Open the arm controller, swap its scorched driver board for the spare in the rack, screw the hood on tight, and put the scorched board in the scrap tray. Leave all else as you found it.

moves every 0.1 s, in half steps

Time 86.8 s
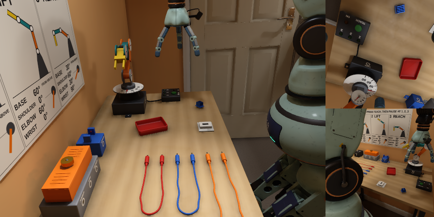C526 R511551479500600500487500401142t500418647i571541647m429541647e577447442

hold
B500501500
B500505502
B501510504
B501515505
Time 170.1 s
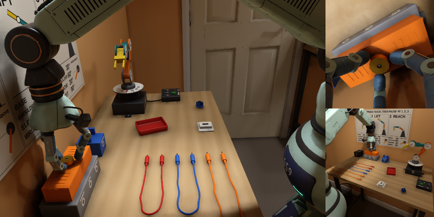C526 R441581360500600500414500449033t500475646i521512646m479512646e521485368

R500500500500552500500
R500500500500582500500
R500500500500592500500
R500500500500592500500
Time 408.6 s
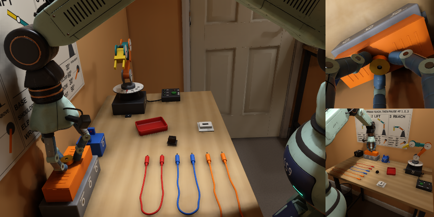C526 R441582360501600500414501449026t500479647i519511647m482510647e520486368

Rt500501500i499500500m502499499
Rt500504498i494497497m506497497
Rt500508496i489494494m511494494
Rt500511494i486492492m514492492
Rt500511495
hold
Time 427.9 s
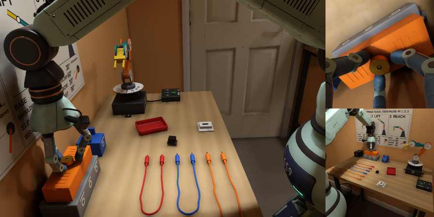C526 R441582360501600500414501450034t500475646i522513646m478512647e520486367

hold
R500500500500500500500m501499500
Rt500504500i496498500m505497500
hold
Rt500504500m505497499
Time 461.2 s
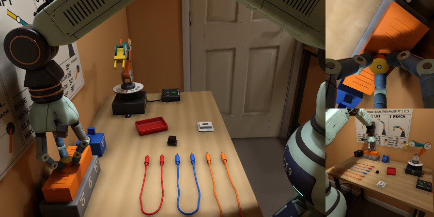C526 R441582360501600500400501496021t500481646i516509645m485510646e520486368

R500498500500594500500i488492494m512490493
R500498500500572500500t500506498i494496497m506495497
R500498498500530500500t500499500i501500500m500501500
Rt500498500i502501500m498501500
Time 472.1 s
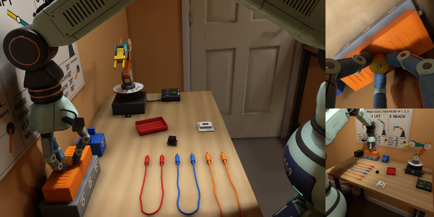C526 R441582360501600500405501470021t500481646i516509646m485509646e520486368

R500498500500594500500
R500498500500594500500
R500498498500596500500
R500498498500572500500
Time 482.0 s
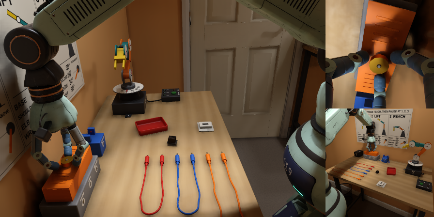C526 R441582360501600500405501531034t500475646i522513646m478513646e520486368

R500500500500408500500
R500500500500406500500
R500500500500406500500
R500500500500432500500
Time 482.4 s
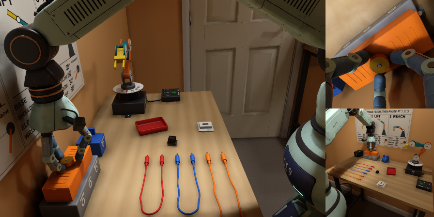C526 R441582360501600500411501455034t500475646i522513646m478513646e521485368

R500500500500470500500
hold
Rt500501500i499499500
Rt500510500i491495500m509495500
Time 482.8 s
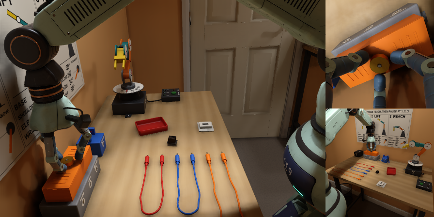C526 R441582360501600501414501449033t500475646i521512647m478513646e521485368

Rt500505498i493496497m506496497
Rt500504500i496498500m503498500
Ri498498499m501500500
Rt500510497i488493495m511494496
Rt500518491i478487487m521488488
R500500500t500521489i474484483m524485484
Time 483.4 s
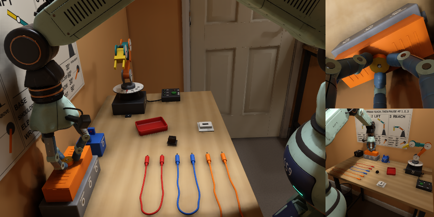C526 R441582360501600501414501449020t500481646i515510646m485509645e521485367

hold
Rt500514493i483489490m515490491
hold
Ri483488490
hold
R500500500500514500500
R500500500500538500500
R500500500500552500500
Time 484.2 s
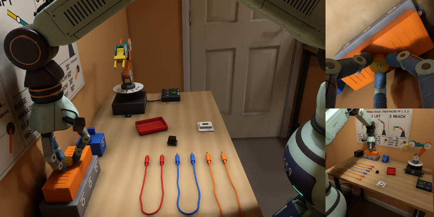C526 R441582360501600500408501461020t500481646i516509646m485509645e520486367

R500500500500556500500
R500500500500556500500
R500498498500558500500
R500498498500558500500
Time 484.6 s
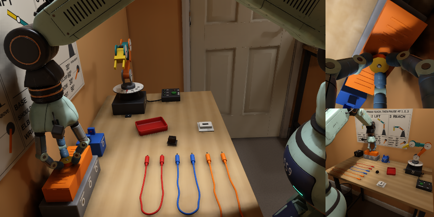C526 R441582360501600500400501510020t500481646i516509646m485510645e520486368

R500500498500556500500i483489490m515489491
R500500498500554500500t500517492i481487488m517487489
R500500498500556500500t500519491i478486486m520486487
R500500498500542500500t500521489i476484483m522484484
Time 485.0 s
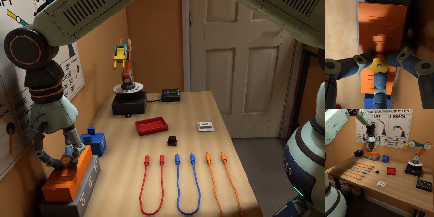C526 R441582360501600500413501549020t500481646i515509646m485509645e520486368

hold
Rm522484485
Ri477484484
Rt500520490i478485485m521485486
Rt500510496i489492494m511492494
Rt500499500i500500501m500500501
Rt500498500i502501500m498501500
Rt500496500i503502500m497502500
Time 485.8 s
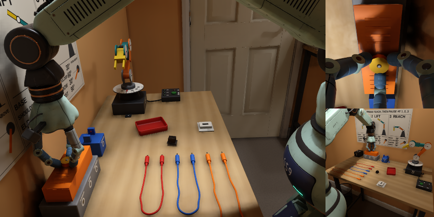C526 R441582360501600500415501552025t500479646i517511647m483511646e520486368

R500500498500500500500t500496500i503502499m497501499
Rt500498500
R500500500
Ri501500500
Rt500499500i502500500m499501500
Rm498501501
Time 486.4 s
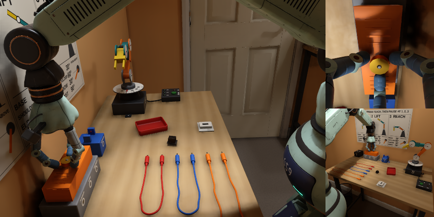C526 R441582360501600500415501552030t500476646i520512646m480512645e520486368

R500500500500476500500
R498500500500436500500t500499500i501501501
R498500500500412500500
R500500502500406500500
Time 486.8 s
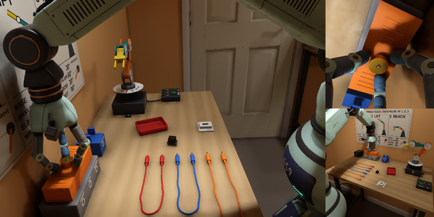C526 R441582360501600500400501505034t500475646i522513647m479512646e520486367

R500500502500406500500
R500500500500406500500
R500500500500432500500
R500500500500470500500
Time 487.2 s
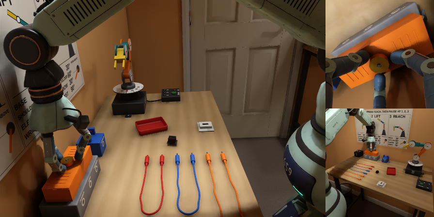C526 R441582360501600501413501450034t500475646i522513647m479512646e520486367

hold
Rt500501500i499499499m501500500
R500500500500500500500t500510500i495497499m504498500
Ri495497500
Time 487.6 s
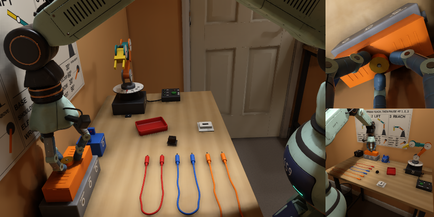C526 R441582360501600501414501449031t500477646i520512646m480512646e520486367

Rt500505500m504497500
Rt500498499i496497500m504497500
Ri501500500m504498500
Rt500504499i498499499m501500500
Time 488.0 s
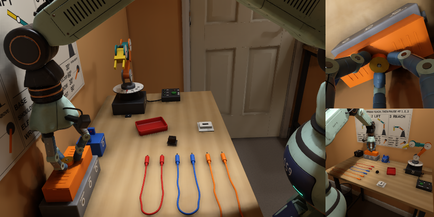C526 R441582360501600501414501449025t500477647i518510647m484509647e520486367

Rt500514495i488494494m510495494
Rt500520492i480489489m517490490
Rt500519491i479488488m518489488
Rt500520490i477487486m520487487
Rt500522489i476486484m523486485
Rt500523488i475485483m524486484
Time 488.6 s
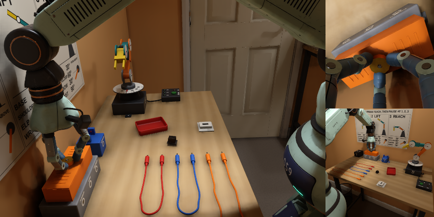C526 R441582360501600501414501449020t500481647i516509646m485509646e520486367

R498498500500514500500
R500498500500538500500
R500498500500554500500
R498498500500558500500t500519491i477489487m520486487
